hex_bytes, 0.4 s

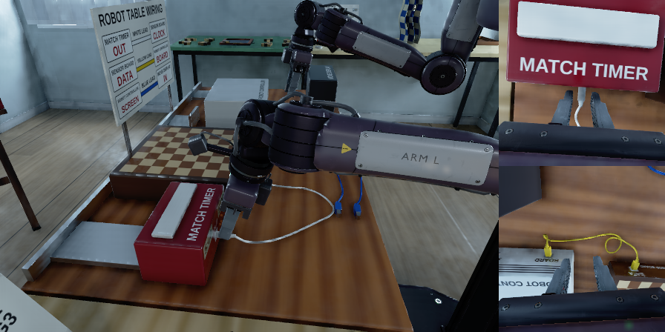R 120 283 939, -20 98 -1, 6 0 -100, 34. L -41 377 441, -30 95 5, 13 -1 99, 26. Base. Camera 1216, 0 50 87, 100 1 0

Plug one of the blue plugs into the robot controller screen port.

800800800800800800B1372C8456E27CF84D9FEC2C800800800
